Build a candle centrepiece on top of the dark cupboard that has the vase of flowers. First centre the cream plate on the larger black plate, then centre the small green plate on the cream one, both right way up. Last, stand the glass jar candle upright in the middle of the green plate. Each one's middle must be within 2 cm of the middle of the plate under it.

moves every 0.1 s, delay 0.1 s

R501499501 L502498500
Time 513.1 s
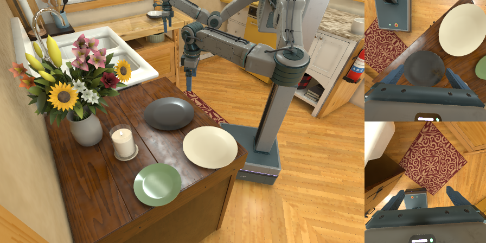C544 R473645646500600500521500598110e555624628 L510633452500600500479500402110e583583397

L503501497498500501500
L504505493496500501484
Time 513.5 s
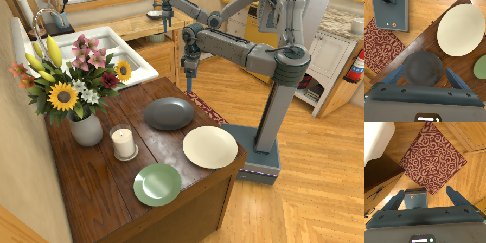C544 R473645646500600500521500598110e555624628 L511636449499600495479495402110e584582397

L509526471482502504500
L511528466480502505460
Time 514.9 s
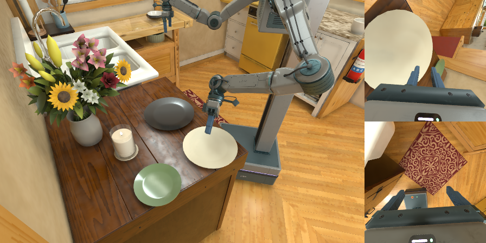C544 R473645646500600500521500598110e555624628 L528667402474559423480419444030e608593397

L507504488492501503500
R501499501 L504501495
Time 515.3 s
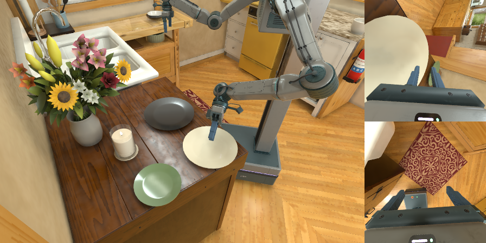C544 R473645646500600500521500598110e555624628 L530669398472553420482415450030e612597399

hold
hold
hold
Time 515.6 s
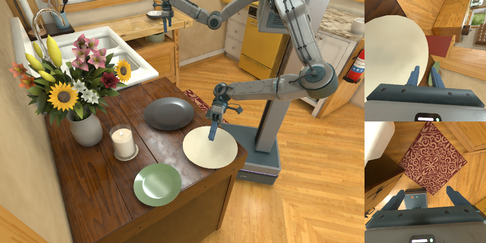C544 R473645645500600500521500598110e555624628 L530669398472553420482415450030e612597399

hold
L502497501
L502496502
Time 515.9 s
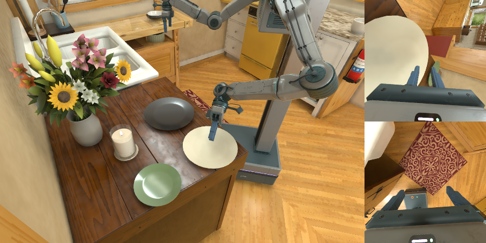C544 R473645645500600500521500598110e555624628 L530669398472553420482415450030e612596398

hold
L502498501
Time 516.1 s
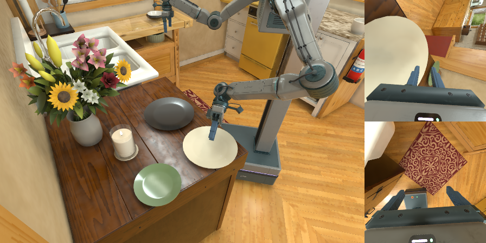C544 R473645646500600500521500598110e555624628 L530668399472553420482415450030e612596398

hold
hold
L501503500
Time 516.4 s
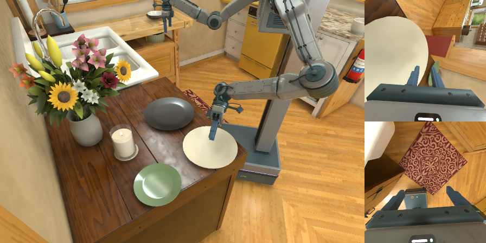C544 R473645646500600500521500598110e555624628 L530668399472553420482415450030e612596398

L501510500
L501519500
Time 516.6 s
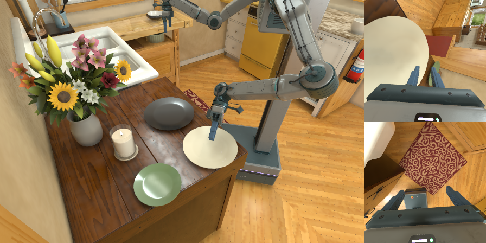C544 R473645646500600500521500598110e555624628 L530669398472553420482415450030e612597398

L501524500
L500523500
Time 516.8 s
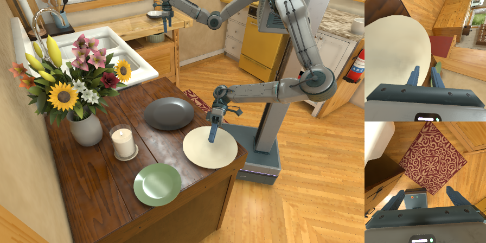C544 R473645646500600500521500598110e555624628 L530675398472553420482415450030e617606403

L501517501
L504510503
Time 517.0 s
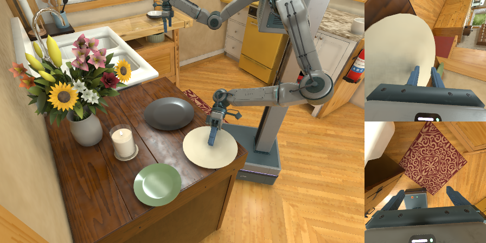C544 R473645646500600500521500598110e555624628 L530678398472553420482415450030e620611406

L509503506
L516503510
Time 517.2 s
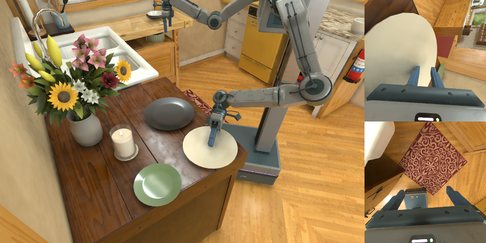C544 R473645646500600500521500598110e555624628 L531679399472552419482414451029e621613407

L521503512
L524503512
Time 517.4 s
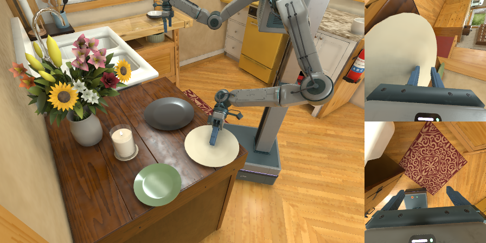C544 R473645646500600500521500598110e555624628 L533679401471552419483414451028e623613408

L525503513
L523501512
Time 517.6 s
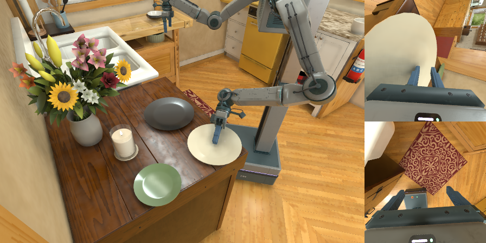C544 R473645646500600500521500598110e555624628 L536679403471551419483414452028e624612408

L519500509
L512500505
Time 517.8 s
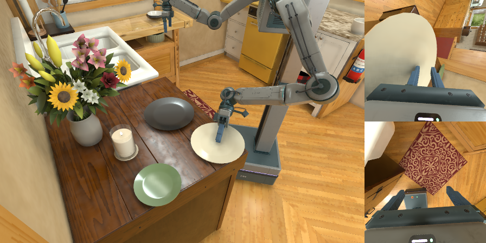C544 R473645646500600500521500598110e555624628 L540678405471552419483414451029e627612408

L506500502501500499500
L503500501
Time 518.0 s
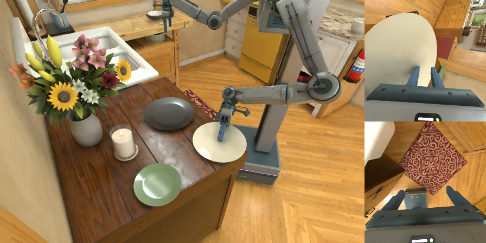C544 R473645646500600500521500598110e555624628 L541678406471552420482415451029e628612408

hold
hold
L504497502
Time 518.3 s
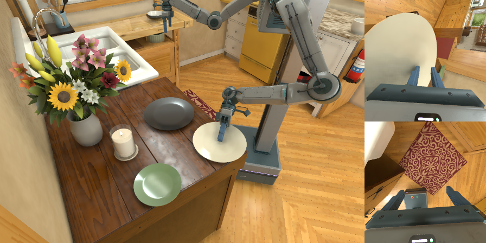C544 R473645646500600500521500598110e555624628 L541678406471552420482415451029e628612408

L505492504
L510486510499502501500
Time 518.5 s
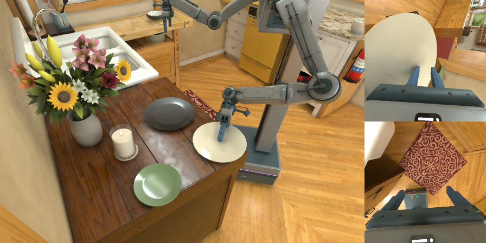C544 R473645646500600500521500598110e555624628 L542678406471552420482415451030e628611408

L515481518497505502500
L525480529495508504500
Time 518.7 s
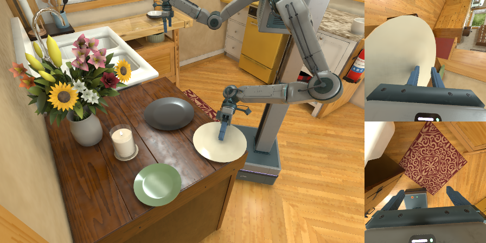C544 R473645645500600500521500598110e555624628 L543676408470552420482414452030e630609407

L533480538493510505500
L540483543492511506500
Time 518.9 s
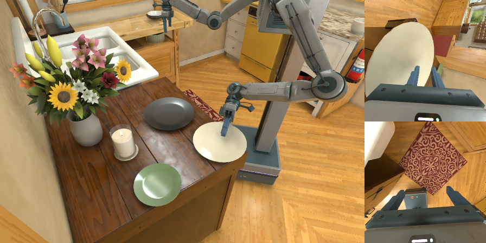C544 R473645645500600500521500598110e555624628 L547673413464548420481412455030e638610410

L542486545492511507500
L540495543491512507500
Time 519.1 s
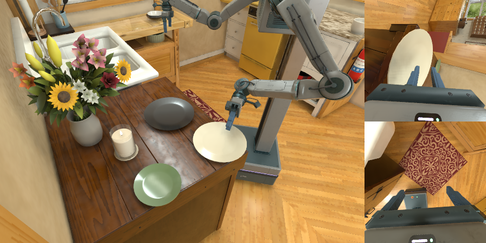C544 R473645646500600500521500598110e555624628 L553670419459545420481411459030e644613414

L536506539489513507500
L526520529488514506500
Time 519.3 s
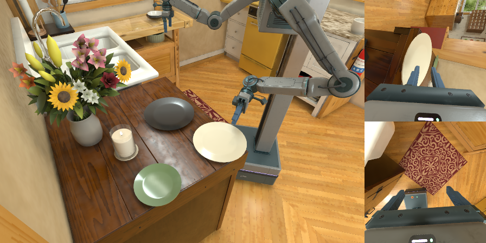C544 R473645646500600500521500598110e555624628 L561669429450537422483407467030e666618434

L516531519488513506500
L506532510491511504500
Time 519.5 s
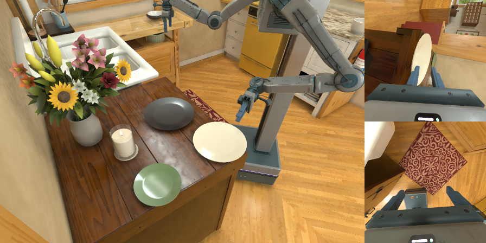C544 R473645646500600500521500598110e555624628 L566673434442529424484404476030e674620445

L500527504494508503500
L499516500497505501500
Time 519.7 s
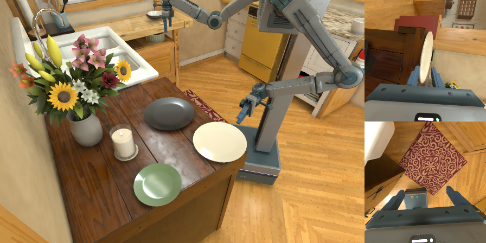C544 R473645646500600500521500598110e555624628 L567678435438524425485403481030e675622448

hold
hold
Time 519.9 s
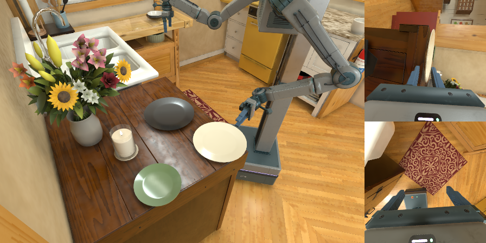C544 R473645646500600500521500598110e555624628 L566682435435521427486402485030e675623450

hold
hold
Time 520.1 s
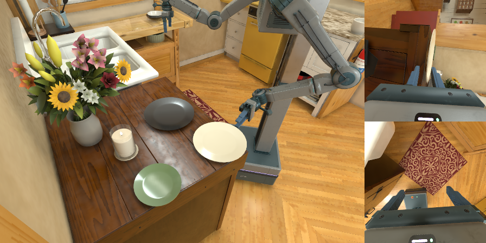C544 R473645645500600500521500598110e555624628 L566682435434521428485402485030e675623450

hold
hold
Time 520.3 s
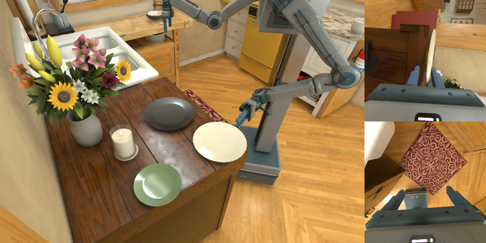C544 R473645646500600500521500598110e555624628 L566682435434521428485402485030e675623450

L500500500
L500500499
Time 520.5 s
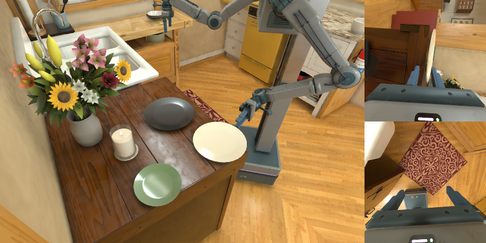C544 R473645646500600500521500598110e555624628 L566682435434521428485402485030e675623450

hold
hold
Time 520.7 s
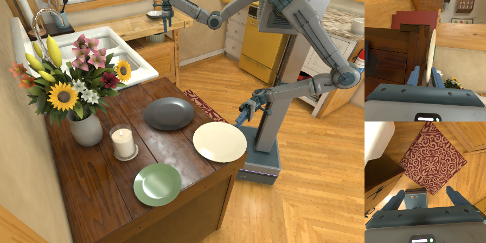C544 R473645646500600500521500598110e555624628 L566682435434521428485402485030e675623450

hold
L498499498
L495499494
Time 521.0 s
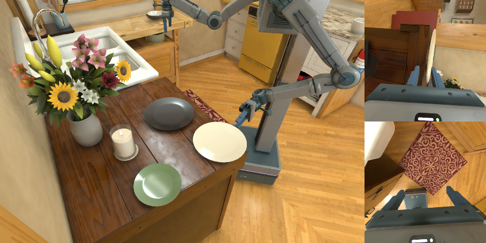C544 R473645646500600500521500598110e555624628 L566682435434521428485402485030e675623449

L490500489
L487500486
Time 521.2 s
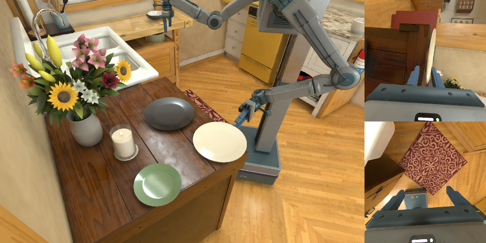C544 R473645646500600500521500598110e555624628 L564682433434521428485402485030e673623447

L486500484
L486500484
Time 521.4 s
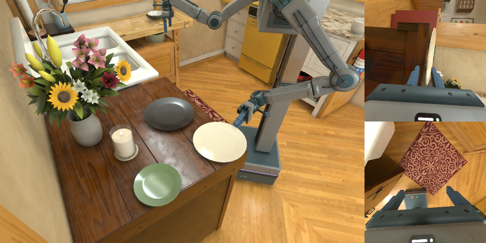C544 R473645646500600500521500598110e555624628 L561683430434521428485402485030e670623443

L488500487
L491500490
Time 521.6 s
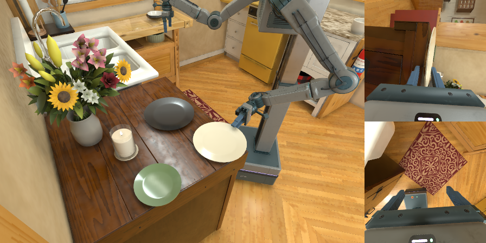C544 R473645646500600500521500598110e555624628 L559683428434521428485402485030e668623441

hold
L499498498
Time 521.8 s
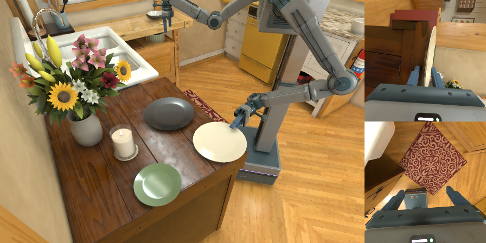C544 R473645646500600500521500598110e555624628 L557683426434521428485402485030e665623438

hold
L501498501500500501470
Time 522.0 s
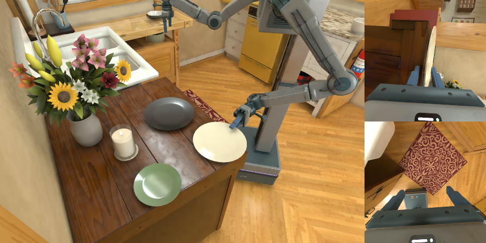C544 R473645646500600500521500598110e555624628 L557683426434521428485402485030e665623438

hold
hold
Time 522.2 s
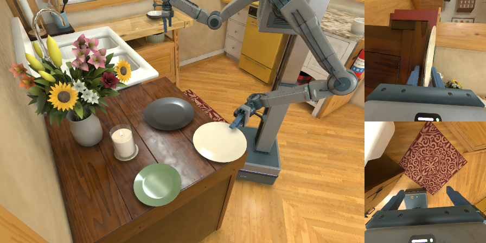C544 R473645646500600500521500598110e555624628 L557683426434521428486402484026e665623438

L501499500
hold
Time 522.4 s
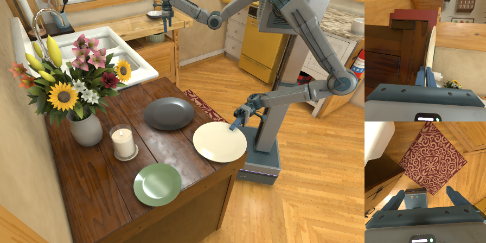C544 R473645646500600500521500598110e555624628 L557683426434521428486402484004e665623438

L501498500499500500500
hold
L500494500
L499490499
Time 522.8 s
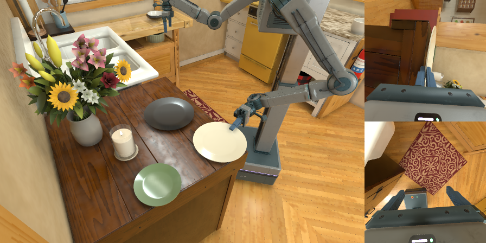C544 R473645646500600500521500598110e555624628 L557683426434521428486402484004e665623438

L498483498
L498478497
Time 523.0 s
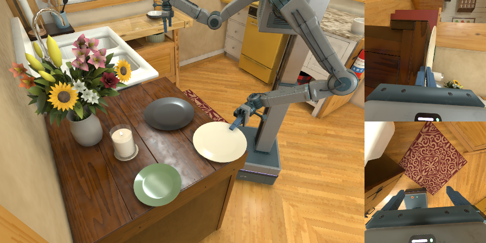C544 R473645646500600500521500598110e555624628 L557682426435522428485403484004e665622437

L498474497
L497474497
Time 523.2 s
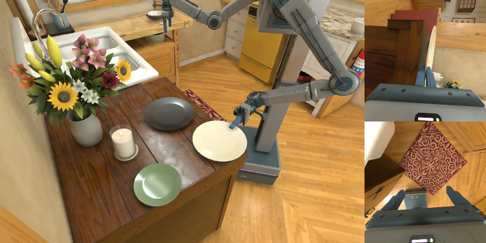C544 R473645645500600500521500598110e555624628 L556678425435522428484403484004e663619432

R502499501 L498478498
L498483499
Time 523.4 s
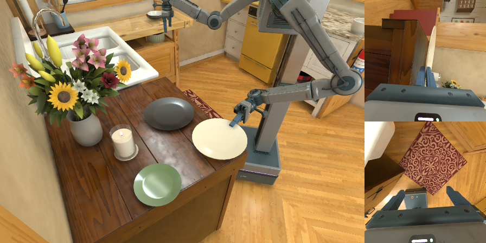C544 R473645645500600500521500598110e555624628 L556674424435522428485403484004e662616428

L499489500
hold
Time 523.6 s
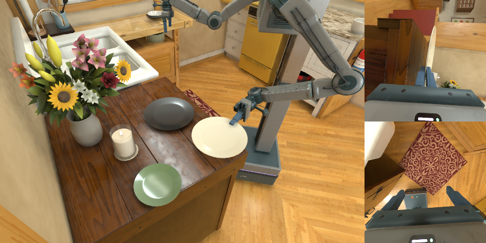C544 R473645645500600500521500598110e555624628 L555671424435522428485403484004e661615426

hold
L502497501498500502500
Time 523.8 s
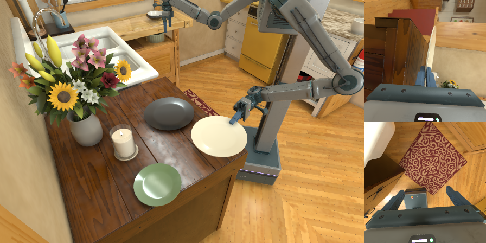C544 R473645645500600500521500598110e555624628 L555671424435522428485402484004e661615426

hold
hold
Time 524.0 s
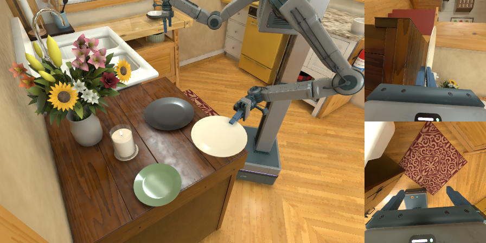C544 R473645645500600500521500598110e555624628 L555671424434522428485402484004e661615426

L494496505498503502500
L486495510499506501500
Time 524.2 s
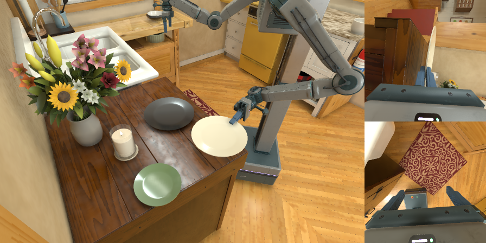C544 R473645645500600500521500598110e555624628 L555671424434521428485402485004e661615427

L473494519499511501500
L461493527499515501500
